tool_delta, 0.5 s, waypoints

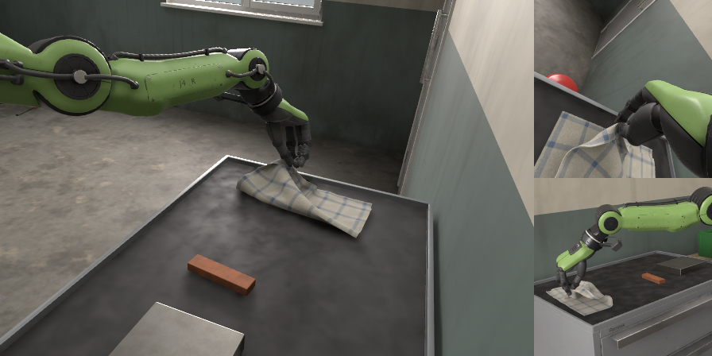R 74 336 739, 23 95 -19, 65 -1 76, 0, tips 15 50 121, 23 59 127, 3 53 125, -12 48 122. Camera 391, 4 46 89, 100 -8 0

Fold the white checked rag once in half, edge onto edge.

R484505477500491480500t502510495i497483493m501495497r500500500
